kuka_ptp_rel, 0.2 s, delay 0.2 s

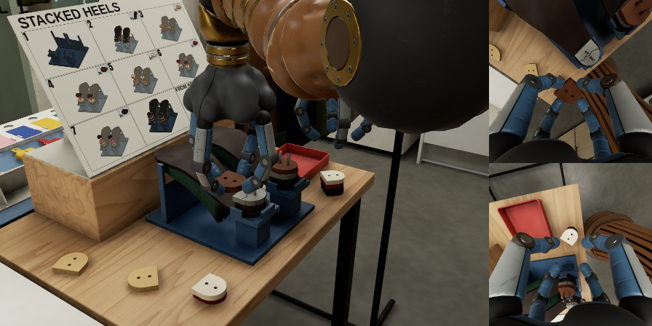R joints 12 -17 13 104 4 -88 -144, 361 -408 139, 0 0 -100, -49 87 0, 64, tips 0 -42 179, 42 0 179, 0 42 179, -42 0 179. L joints -35 0 -8 94 0 -94 128, 412 -74 176, 0 -1 -100, -9 -100 1, 44, tips 0 31 179, 31 0 179, 0 -33 178, -31 0 178. Torso joints 802. Camera 59 504 529, 45 -78 -44, -87 -49 -1

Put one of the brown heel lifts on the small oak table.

R: PTP_REL {A1 0.20, A2 0.02, A3 -3.11, A4 1.21, A5 -0.82, A6 -1.29, A7 8.81}
R: GRIP(64.5)
L: PTP_REL {A1 1.09, A2 -1.57, A3 1.07, A4 -1.60, A5 -0.07, A6 3.15, A7 -2.15}
L: GRIP(29.8)
